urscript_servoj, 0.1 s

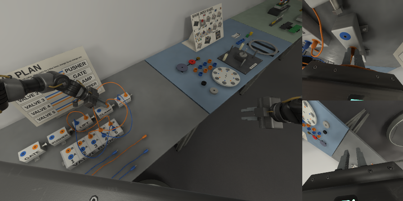R joints 62 71 -67 127 -63 -18 40, 471 -345 248, 41 28 -87, -89 -6 -45, 22. L joints 65 52 -98 73 -37 21 40, 552 351 70, 16 -55 -82, 96 28 0, 11. Torso joints 885. Base. Camera 123 10 751, 59 8 -81, 14 -99 0
servoj([1.0871, 1.2422, -1.1731, 2.2084, -1.0908, -0.3065, 0.6912]) # right
rq_move(203) # right
servoj([1.1312, 0.8996, -1.7162, 1.2674, -0.6413, 0.3730, 0.6933]) # left
rq_move(229) # left
set_torso([0.885])
set_base([0.000, 0.000, 0.0000])

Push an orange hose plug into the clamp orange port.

servoj([1.1300, 0.9018, -1.7155, 1.2721, -0.6404, 0.3699, 0.6940]) # left
rq_move(203) # left
set_base([0.000, 0.000, -0.0005])
